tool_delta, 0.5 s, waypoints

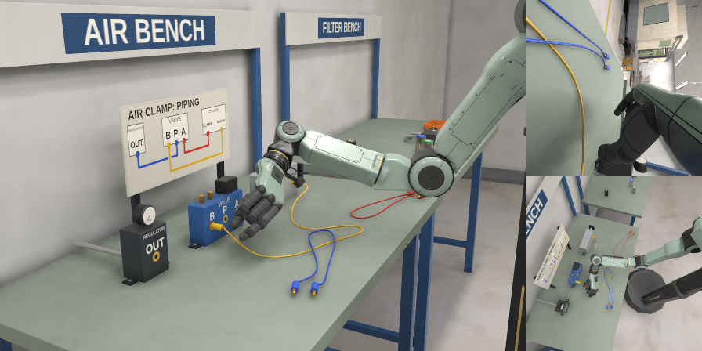R -59 424 1121, -71 68 -21, 27 -2 -96, 46, tips 21 12 148, 19 102 149, 8 52 89, -13 49 80. Base. Camera 500, -1 26 96, 100 2 0

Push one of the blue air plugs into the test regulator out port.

R517599487469510473501t499499501i500500500m500500499r500500499 B500500500
